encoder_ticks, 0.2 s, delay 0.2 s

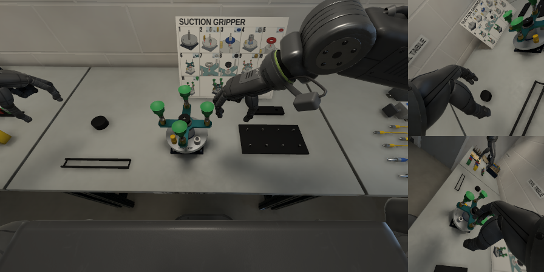R joints 104 55 -82 134 103 -62 10, 355 -69 222, 1 0 -100, 31 95 0, 48, tips 12 9 105, 20 70 105, 5 70 105, -8 34 55, -18 33 50. L joints 126 103 -99 121 100 -79 -4, 380 400 222, 0 0 -100, -91 42 0, 64, tips 12 -1 105, 20 -78 105, 5 -78 105, -9 -34 56, -18 -33 50. Torso joints 687. Base. Head 0 57. Camera 122 1 493, 54 0 -84, 0 -100 0
3229,2674,1117,3576,3217,1348,2167,48,12,9,105,20,70,105,5,70,105,-8,34,55,-18,33,50,3477,3215,916,3423,3184,1154,2002,64,12,-1,105,20,-78,105,5,-78,105,-9,-34,56,-18,-33,50,687,0,0,2048,2049,2699

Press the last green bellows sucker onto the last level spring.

3231,2935,1133,3606,3234,1283,2136,48,12,9,105,20,70,105,5,70,105,-8,34,55,-18,33,50,3477,3214,916,3423,3183,1153,2002,65,12,-1,105,19,-78,105,5,-78,105,-9,-34,56,-18,-33,50,687,0,0,2048,2048,2699
